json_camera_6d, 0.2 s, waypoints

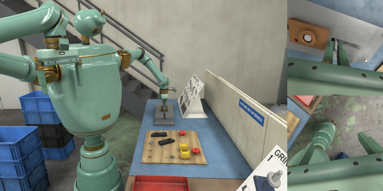R -262 -30 625, 5 96 28, -64 24 -73, 110. L 160 96 1474, 5 96 28, -2 28 -96, 11. Base. Camera 588, -4 -96 -28
{"right": {"position": [-0.262, -0.030, 0.625], "rotation": [0.764, 0.149, -0.628, -0.644, 0.244, -0.725], "gripper": 0.110}, "left": {"position": [0.160, 0.096, 1.474], "rotation": [0.999, -0.038, -0.035, -0.023, 0.284, -0.959], "gripper": 0.011}, "base": [0.000, 0.000, 0.000]}

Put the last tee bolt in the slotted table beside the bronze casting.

{"right": {"position": [-0.262, -0.031, 0.625], "rotation": [0.764, 0.149, -0.628, -0.644, 0.244, -0.725], "gripper": 0.110}, "left": {"position": [0.159, 0.096, 1.474], "rotation": [0.999, -0.037, -0.035, -0.023, 0.285, -0.958], "gripper": 0.037}, "base": [0.000, 0.000, 0.000]}
